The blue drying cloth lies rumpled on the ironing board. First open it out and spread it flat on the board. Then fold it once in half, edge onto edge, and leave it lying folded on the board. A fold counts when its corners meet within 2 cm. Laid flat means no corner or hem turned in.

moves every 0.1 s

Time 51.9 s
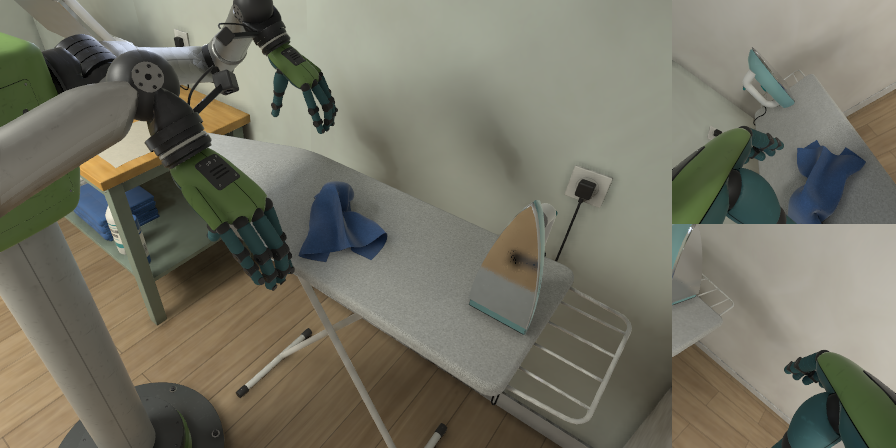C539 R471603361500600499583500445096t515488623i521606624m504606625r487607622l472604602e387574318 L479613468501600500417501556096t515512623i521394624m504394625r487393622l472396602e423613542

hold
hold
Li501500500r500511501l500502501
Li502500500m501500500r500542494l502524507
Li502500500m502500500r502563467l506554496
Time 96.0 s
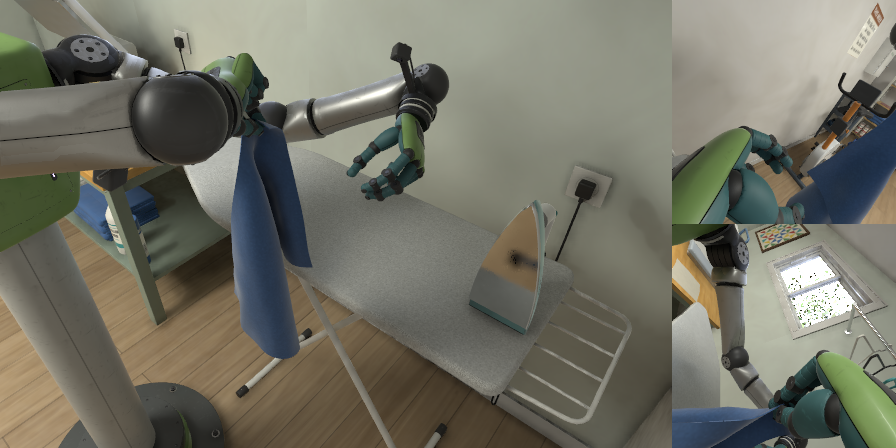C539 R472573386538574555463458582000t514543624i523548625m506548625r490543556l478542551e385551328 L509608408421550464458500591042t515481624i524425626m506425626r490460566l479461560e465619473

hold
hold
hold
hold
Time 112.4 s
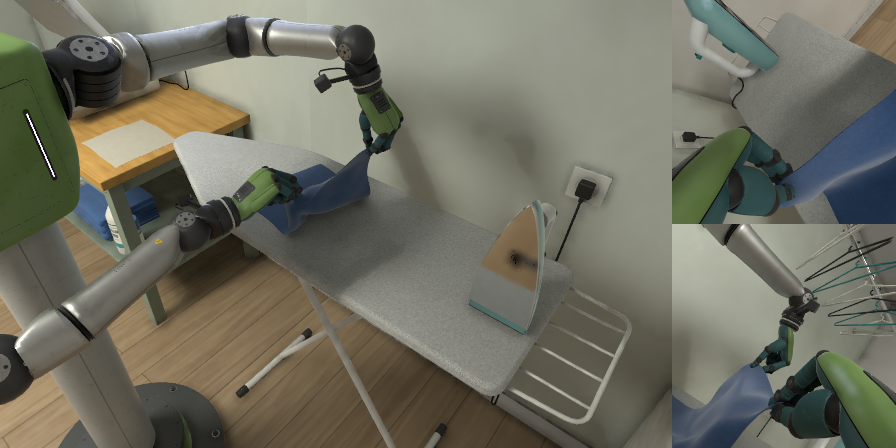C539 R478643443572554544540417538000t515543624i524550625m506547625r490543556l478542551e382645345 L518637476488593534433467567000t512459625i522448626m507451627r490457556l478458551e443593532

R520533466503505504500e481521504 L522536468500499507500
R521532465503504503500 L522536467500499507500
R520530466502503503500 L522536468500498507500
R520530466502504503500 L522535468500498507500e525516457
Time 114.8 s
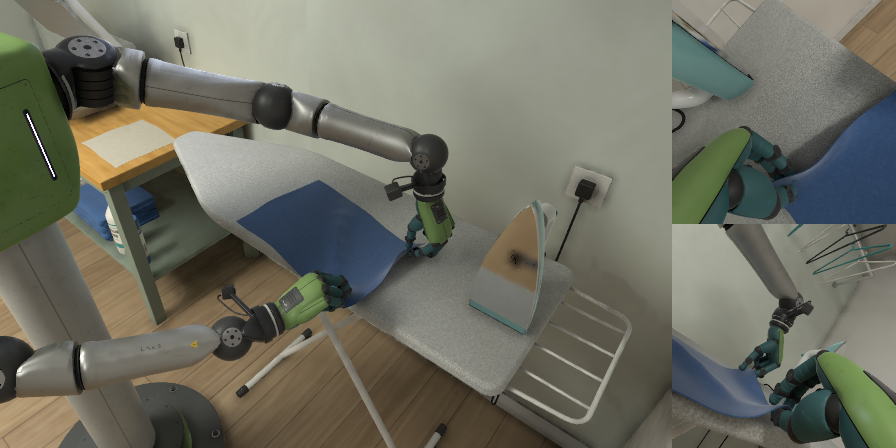C539 R500672406571557541550418529000t515540624i525555626m505554625r490541564l479539558e376653351 L538672438469589533438455564000t515461624i524446626m506445626r490460564l478461556e467611479

R500498500t499496500i498502499m502504500r500499503l500500502 L500499500t501503500i500498500m500498499
Rt500492500i499506499m501508500r500500501 Lt501508500i500492500m500493500r500500502l500500502
R500499500t500497500i500502500m499503500l500500501e501497495 L500499500t500503500i500497500m500497500
R499499499t500493500i500507500m499507500e501497493 L501498499t500507500i500493500m500493500l500500502
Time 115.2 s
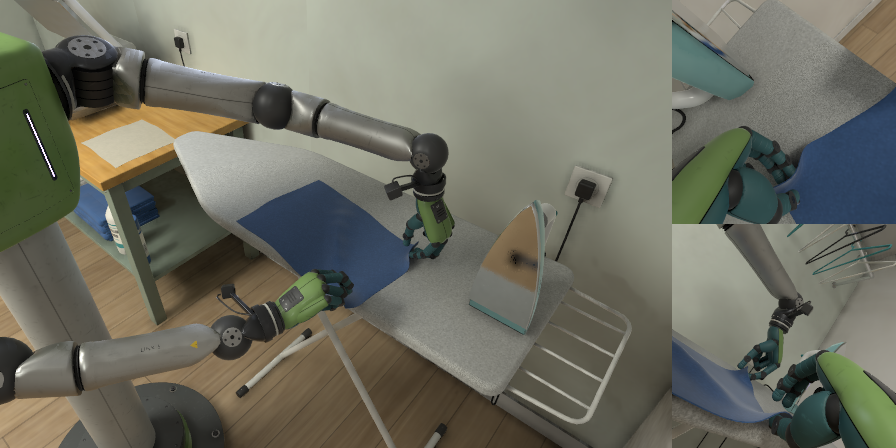C539 R500671406571557541550418529013t515533624i524561625m506561625r490540566l479539559e377652350 L539671438469589533438455564012t515467624i524440625m506440625r490460566l478461559e467611479

R497499497t500497500i500503500m500503500 L502498498499500500500t500502500i500498500m500498500
R491499491t500492500i500507500m500507500 L506497495497500498500t500507500i500493500m500493500
R486499484t500497500i500503500m500502500 L510495492496500496500t500502500i500498500m500498500
R483500480501501501500t500494500i500506500m500506500 L512494490496500496500t500507500i500493500m500493500
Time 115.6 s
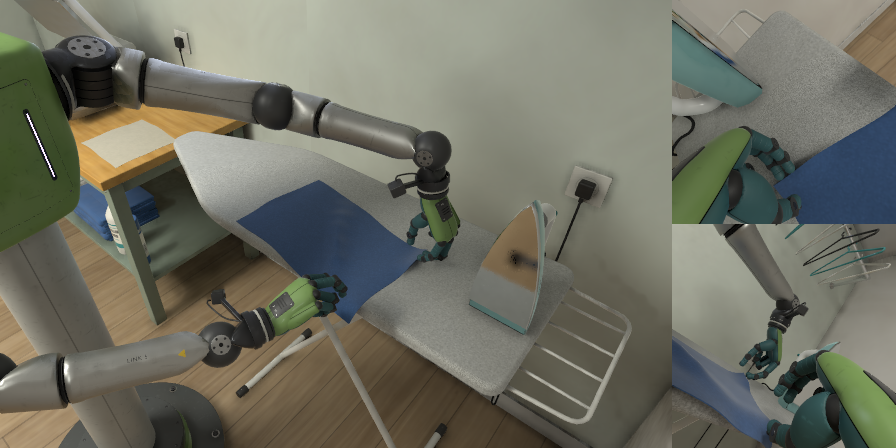C539 R496671401571557541550418529026t515526624i523567625m506567625r490540566l479539559e373653344 L542670435472591529437460566024t515473624i524434625m506434625r490460566l478461560e467610477

R482501479503502502500t500498500i500503500m500502500 L512494489496500496500t500502500i500498500m500498500
R485501482510505504500t500496500i500504500m500504500 L508493491496501497500t500506500i500494500m500494500
R490501486518509507500 L503493493498502498500t500502500i500498500m500498500
R494503492524512510500t500497500i500503500m500503500 L500492496500503499500t500505500i500496500m500496500
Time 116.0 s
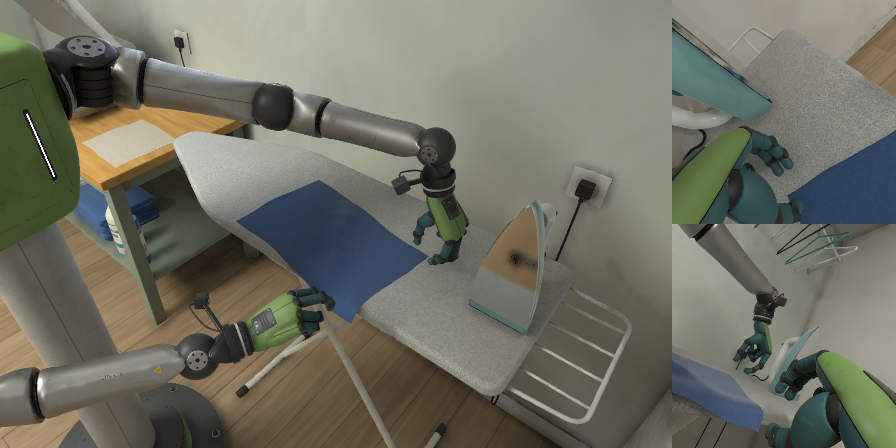C539 R490671394571555545559419507034t515522624i523572625m506572625r490540566l479539559e364658341 L545667431476594526437465569034t515477624i524429625m506428625r490460566l478461560e468609474

R496504494528515512500t500497500m500503500 L497491496501503500500t500502500i500498500m500498500
R496504495530516512500i500502500 L496491497501503501500t500504500i500497500m500497500
R496504495530516513500t501497500i500502500m500502500 L496492498501504501500t500502500
R497504495530516513500e483517550 L496492497501504501500t500503500i500497500m500497500
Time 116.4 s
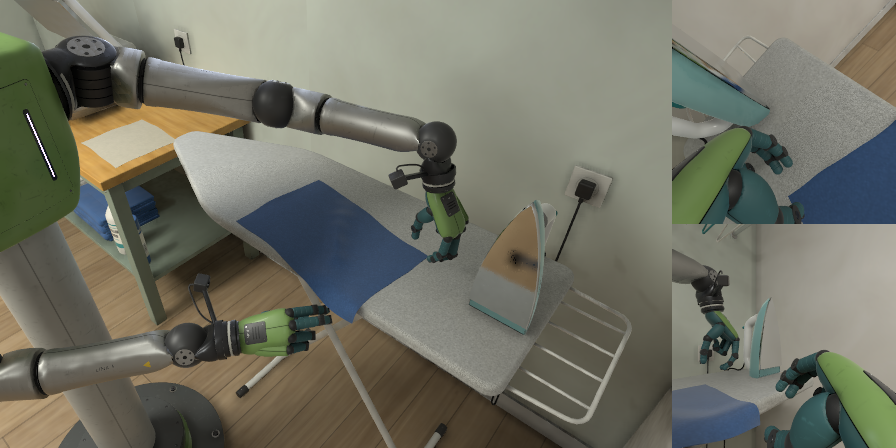C539 R489672392572547551569440459040t515519624i524574625m506575625r490540566l479539559e355668358 L543663430477593528441463572041t515481624i524425625m506425625r490460566l478461560e468608475

R497504496529515512500e487511547 L496492497501503502500
R498503497518510508500e493505525 L497495498
Re499500500
R500500500500501500500e502498488
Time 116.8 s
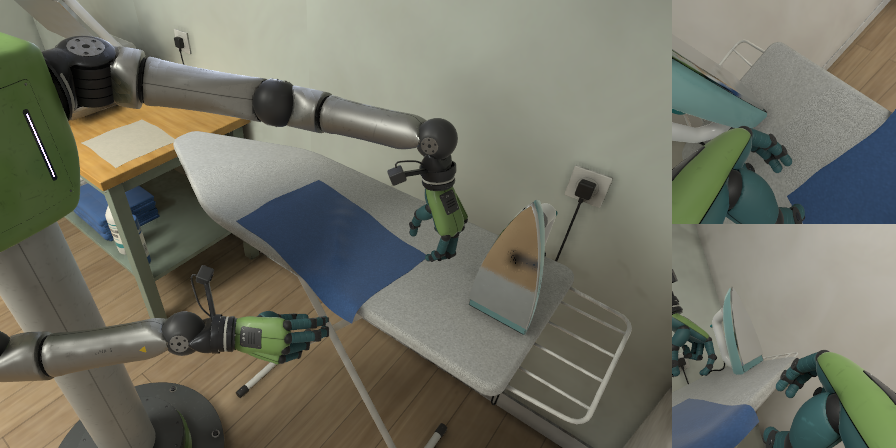C539 R488673391574542552567457439042t515518624i524575625m506575625r490540566l479539559e352671368 L542661429476592529443462572044t515482624i524424625m506423625r490460566l478461560e469607474

R500499501e503497484
Re504496482
Re504495480
R500500501e505494479
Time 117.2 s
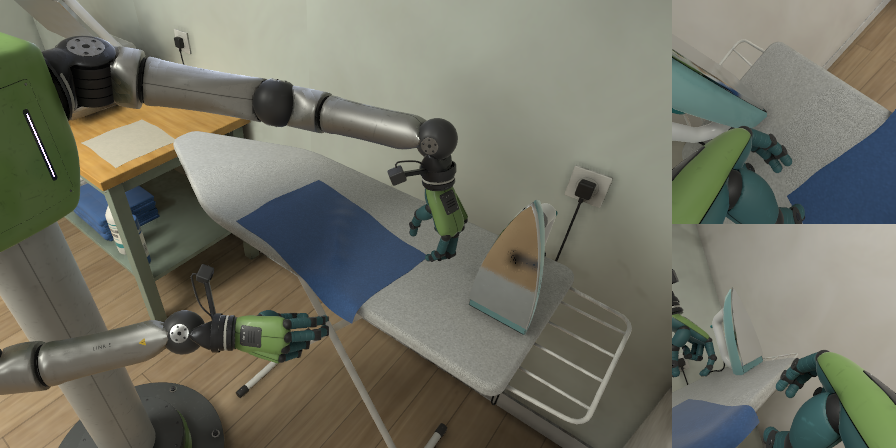C539 R488673391574542552567457439042t515518624i524575625m506575625r490540566l479539559e353669361 L542661429476592529443462572044t515483624i524424625m506423625r490460566l478461560e469607474

Re507492476
Re509490473
Re510488472
R500500500505501502500t500499500i500501500m500501500e512486473 L500499499500501500500t500501500i500499500m500499500
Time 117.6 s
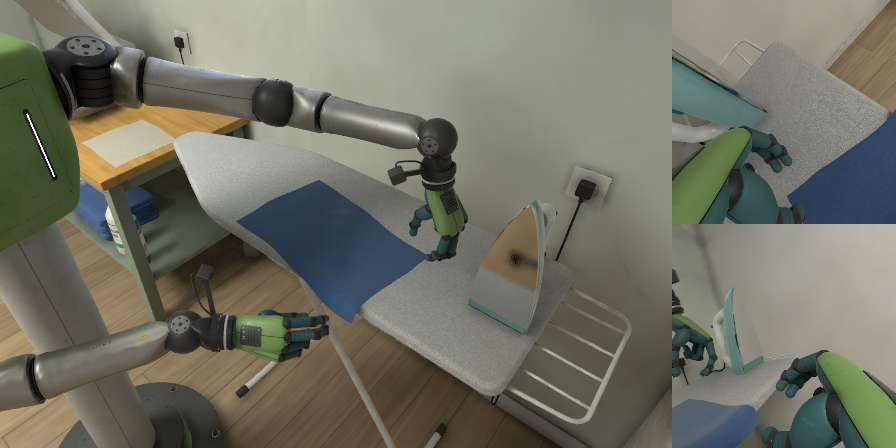C539 R488673391574542552567457439042t515518624i524575625m506575625r490540566l479539559e356665350 L542661429476592529443462573044t515483624i524424625m506423625r490460566l478461560e469607474

R500501499516507508500e509490485 L498496498501503500500
R499503500526511513500t500498500i500502500m500502500e506496499 L496494497501504501500t500501500
R500505503529511517500m500501500e507498505 L495495497501505501500t500501500
R502506504530510519500i500502500m500501500e510497506 L495497496501505501500t500502500i500499500m500499500
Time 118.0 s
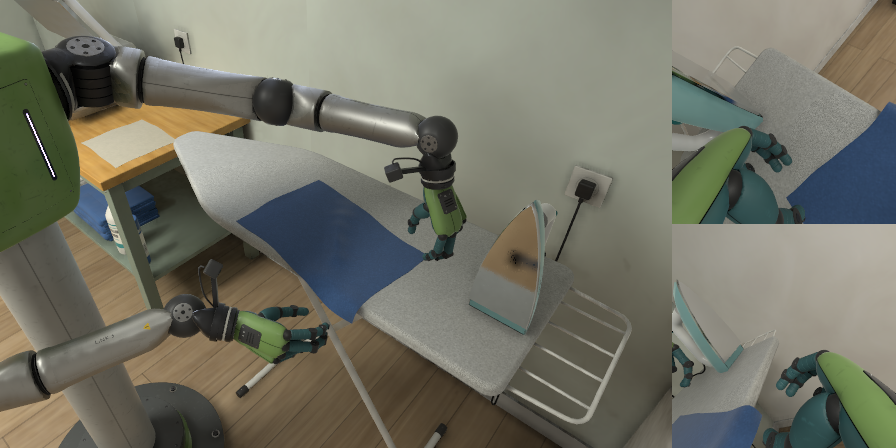C539 R488674392575537556560498420045t515517624i524577625m506577625r490540566l479539559e360663347 L540659428477592533448460576046t515484624i524423625m507422625r490460566l478461560e469606474

R503505505529509520500m500501500e512495506 L495497496501506501500t500501500
R503505506529508520500t500498500m500502500e513495507 L495497496501506501500t500501500i500499500m500499500
R504505506530508521500i500501500e513495509 L495498495502506501500
R503506507530508521500i500501500e514493507 L494498495502506501500t500501500i500499500m500499500
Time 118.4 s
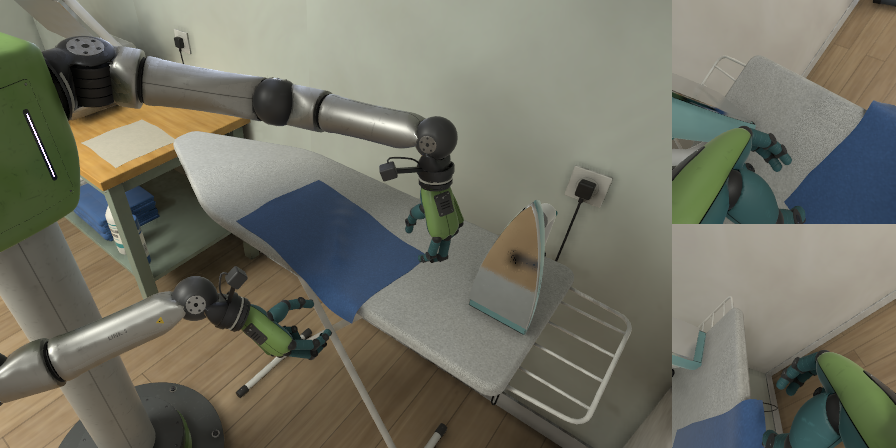C539 R489677395572532562542550425048t515515624i524578625m506579625r490540566l479539559e365661351 L538658426479591537456458579048t515485624i524422625m507421625r490460566l478461560e469606473

R503506507529508520500i500501500m500501500e516489499 L495498496501506500500
R503504505526507518500e517486493 L495498497501505500500
R502503504520505514500e514487491 L496499498501504501500
R501502503513503509500e510490492 L497499498501503501500
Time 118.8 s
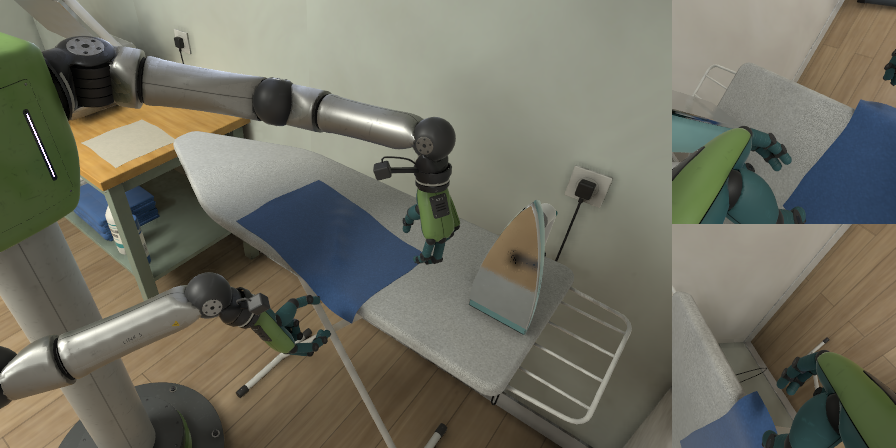C539 R490678397571527565520581445049t515515624i524579625m506579625r490540566l479539559e372656349 L536657425481590539462456581049t515485624i524421625m507421625r490460566l478461560e469606473

R500502501506502504500e505494495
Re502498498
R500500500
R500500500500499500500
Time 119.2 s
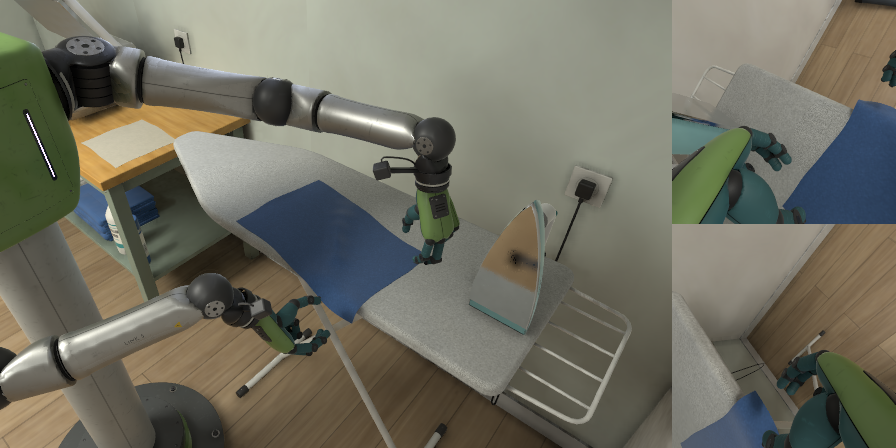C539 R490678397571526565517583448049t515515624i524579625m506579625r490540566l479539559e373655347 L536657425481590540462456581049t515485624i524421625m507421625r490460566l478461560e469606472

hold
hold
R505502505t500498500i500502500m500501500e506495500
R510505510t500497500m500502500e513489500
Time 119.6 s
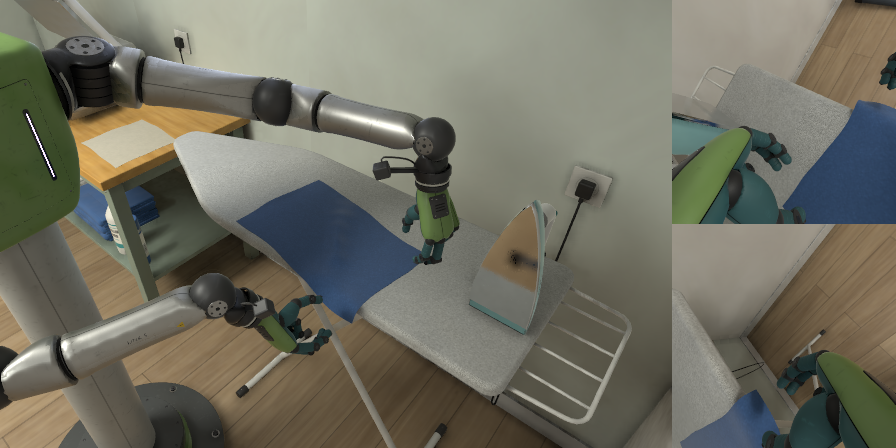C539 R492679398571526565518584448051t515514624i524580625m506580625r490540566l479539559e374654347 L536657425481590540462456581049t515485624i524421625m507421625r490460566l478461560e469606472

R514506514i500502500e518486503
R515505515t500500501i500500501m499500500e519485506
R516502515t500501500i500499500m500499500e520483507
R514498513t500504500i500497500m500497500e518483505
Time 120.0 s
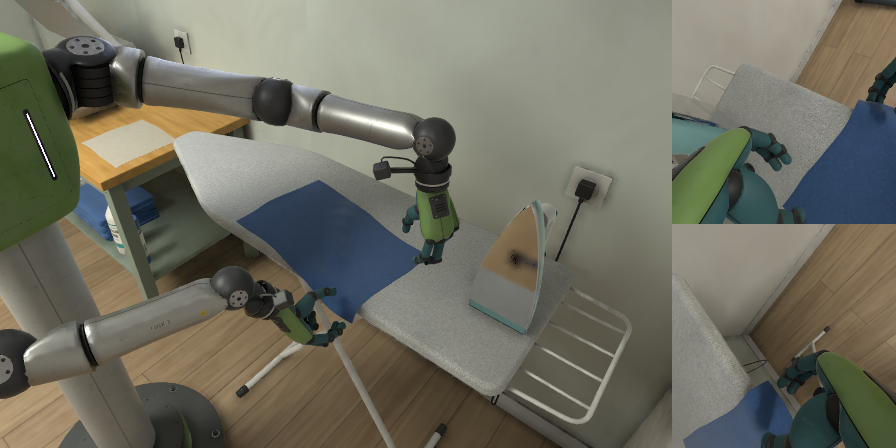C539 R498681405571526565518583448052t515513624i524580625m506580625r490540566l479539559e382647349 L536657425481590540462456581049t515485624i524421625m507421625r490460566l478461560e469606472

R509493507i500499500m500499500e513485501
R504489502t500511499i500495500m500495499r500500498l500500498e508489496
R502487500t500504500m500496500r500500501l501500500e506490493
R501487499t500506499i500496499m500496499r500500499e505490492
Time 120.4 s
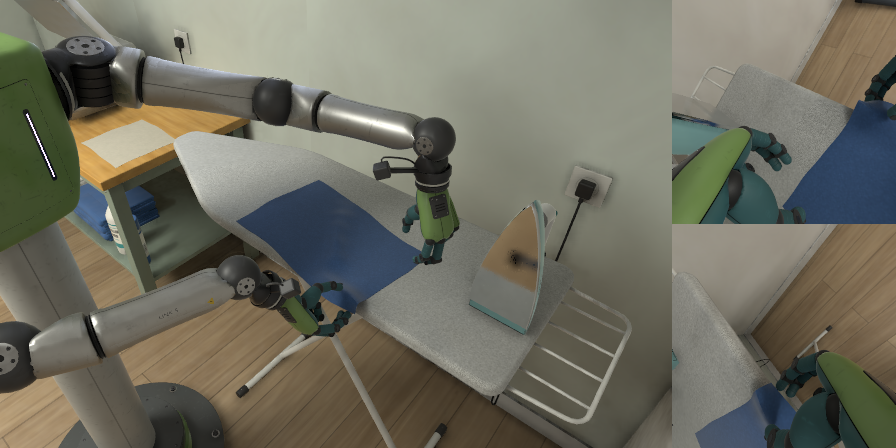C539 R500676406571526565518583448040t515521624i524575625m506576625r490540566l479539559e386642348 L536657425481590540462456581049t515485624i524421625m507421625r490460566l478461560e469606472

R501489499t500499501i500498500m500499501r500500501l500500501e505490493
R501492499t500502500i500496500m500496500e504491494
R501494500501499500500t500502501m500496501e504491495
R501495500t500504500i500496500m500495500e504492495
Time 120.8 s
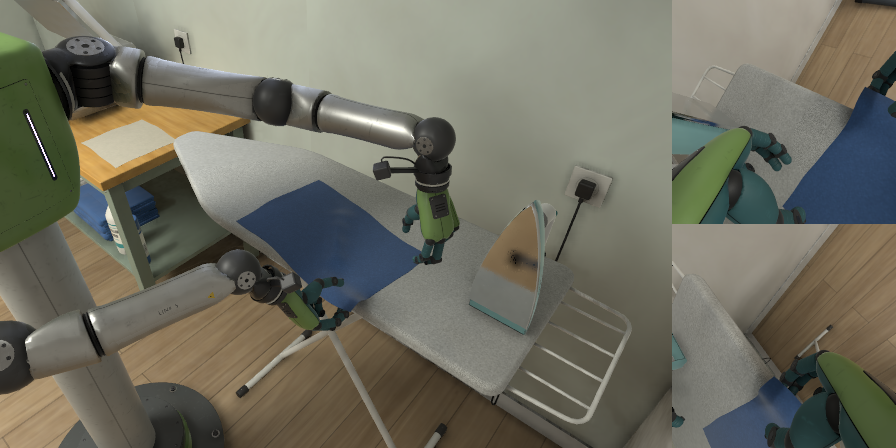C539 R501673405571526566518584448033t515523625i524571625m506571625r490540566l479539559e388638345 L536657425481590540462456581049t515485624i524421625m507421625r490460566l478461560e469606472

R501496499t500502500i500499500m500499500e504492496
R501497500t501510497i500495499m500495498r500500498l500500499e504492497
R501498500t500502500i500499500m500499500r499500500l501500500
Rt500507499i500497500m500496500r500500499l500500499
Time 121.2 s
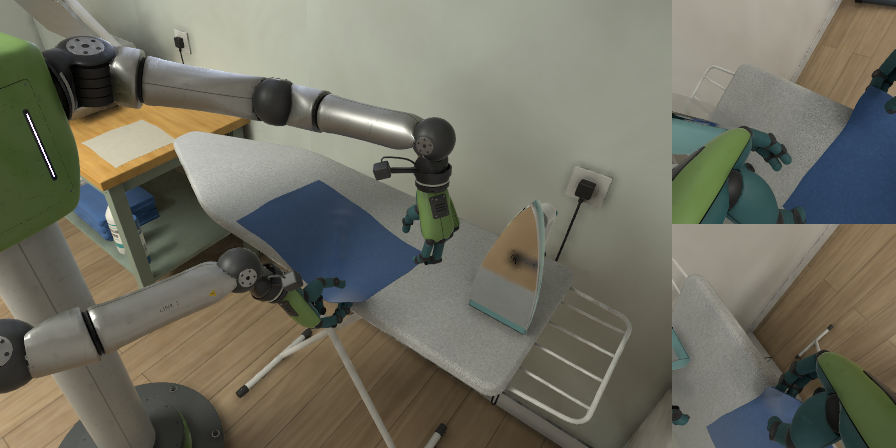C539 R501671405571525566518584448024t516529624i524568625m506568625r490540565l479539559e389635344 L536657425481590540462456581049t515485624i524421625m507421625r490460566l478461560e469606472

Rt499496501i500501501m500501501r500500501l500500501
hold
hold
Rt500499500i500499500m500500501
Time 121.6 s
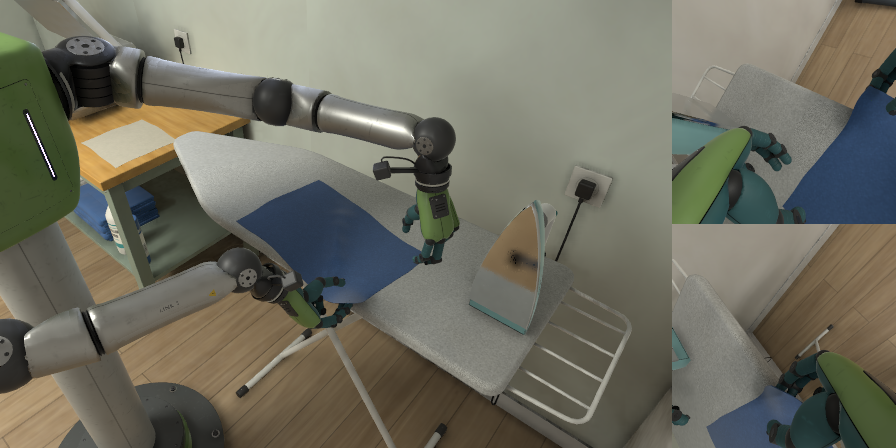C539 R501671405571525566518584448027t515526624i524568626m506569625r490540566l478539560e389635344 L536657425481590540462456581049t515485624i524421625m507421625r490460566l478461560e469606472

Rt500504500i500494500m500495500
hold
Ri500494500m500494500
Rt500503501i500494500m500495500
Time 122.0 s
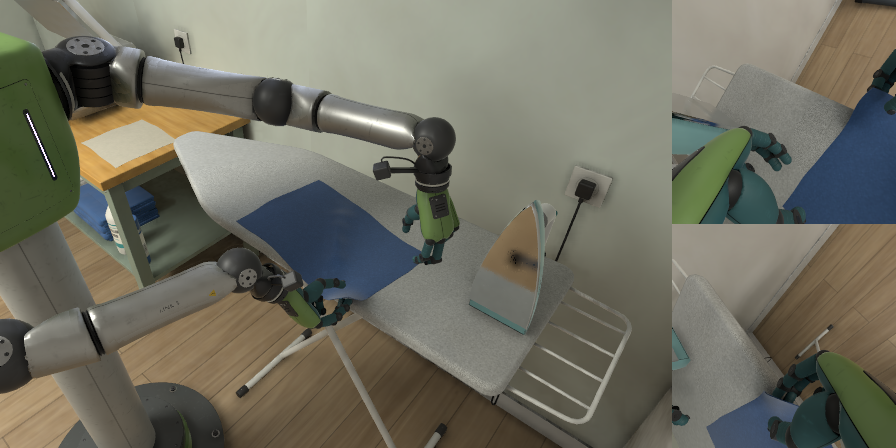C539 R501671405571525566518584448017t515530624i524561626m506562626r490540566l478539560e389635344 L536657425481590540462456581049t515485624i524421625m507421625r490460566l478461560e469606472

Rt500503501i500494500m500495500
Rt500504500i500494500m500494500
Rt500506500i500493500m500495500
Rt500506500i500493500m500494500
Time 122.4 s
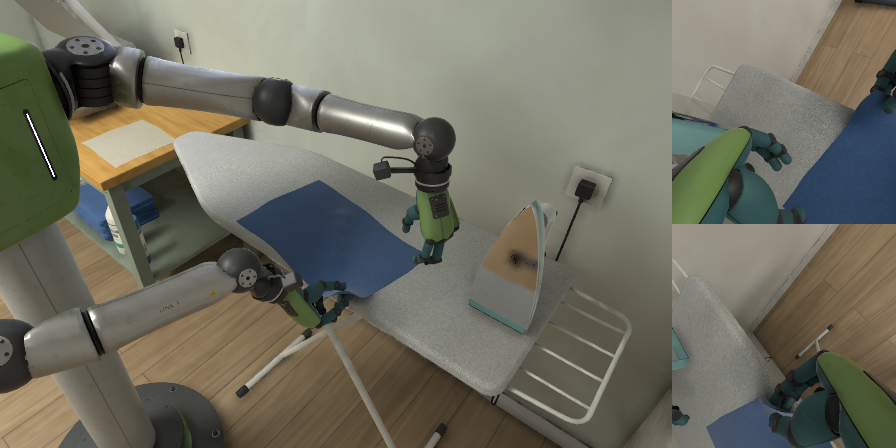C539 R501671405571525566518584448004t515535625i524554626m506556626r490540566l478539560e389635344 L536657425481590540462456581049t515485624i524421625m507421625r490460566l478461560e469606472

Rt500506500i500493499m500494500
Rt500506499i500494498m500494499
Rt500508499m500493499
Rt501510497i498496498m500495497
